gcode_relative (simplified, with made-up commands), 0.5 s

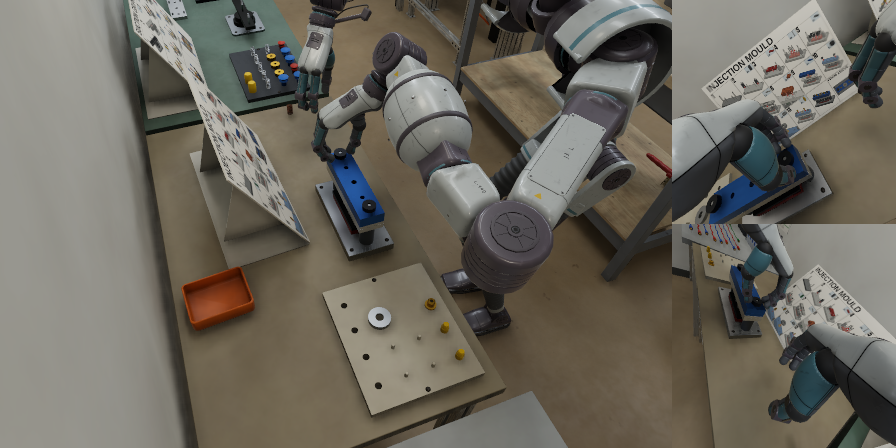R 611 -123 141, 1 0 -100, 58 81 1, 67, tips 21 14 153, 33 102 155, 9 102 154. L 594 98 144, 0 0 -100, -99 -14 0, 32, tips 22 -32 153, 34 -84 154, 9 -84 154. Base. Camera 756 941 885, -12 -64 -76, -98 18 0

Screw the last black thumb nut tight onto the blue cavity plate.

T1 G91 G1 X0.0 Y0.0 Z0.0 A0.0 B0.0 C0.0 S67.4
T2 G91 G1 X-2.4 Y0.6 Z-0.5 A0.0 B0.0 C0.0 S20.9
T2 M100 (thumb) -0.1 -7.9 0.3
T2 M100 (index) 0.0 6.8 0.0
T2 M100 (middle) 0.0 2.4 0.8
